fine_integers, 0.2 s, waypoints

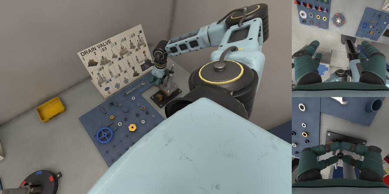R 339 -487 109, -1 0 -100, 5 -100 0, 0, tips 19 -6 108, 19 7 108, -19 12 108, -19 -12 108. L 394 239 641, 0 0 -100, 0 -100 0, 100, tips 19 58 131, 19 -58 131, -19 -58 131, -19 58 131. Base. Head -52 58. Camera 96 -56 727, 32 -42 -85, -79 -61 0
33887,-48733,10865,-31373,-800,82,0,1873,-639,10830,1857,707,10840,-1857,1177,10825,-1857,-1201,10839,39426,23949,64074,-31408,-16,38,9996,1856,5797,13090,1857,-5818,13086,-1857,-5819,13086,-1857,5801,13082,0,0,0,-9103,10098

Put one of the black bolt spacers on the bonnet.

33925,-48741,9980,-31377,-810,64,0,1873,-633,10735,1857,613,10722,-1857,978,10721,-1857,-1034,10739,39385,23947,64083,-31416,-9,31,9957,1856,5820,13084,1857,-5777,13076,-1857,-5778,13076,-1857,5762,13072,-9,3,1,-9097,10096
